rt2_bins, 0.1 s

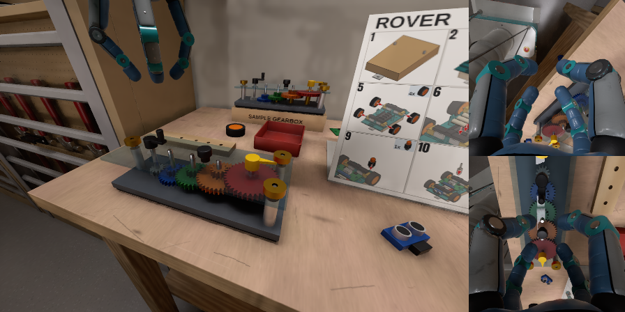R 423 68 187, 0 0 -100, 33 -94 0, 34, tips 0 -24 123, 23 0 123, 0 24 123, -24 0 123. L 289 242 178, 0 0 -100, 60 80 0, 31, tips 0 22 123, 22 0 123, 0 -22 123, -22 0 123. Base. Head -6 31. Camera 167 -9 204, 85 -9 -52, -10 -99 0

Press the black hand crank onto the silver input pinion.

1 128 128 128 128 128 128 186 128 128 128 128 128 128 128 128 128 128 128 128 128 128 128 128 128 128 192 128 128 128 128 128 128 128 128 128 128 128 128 128 128 128 128 128
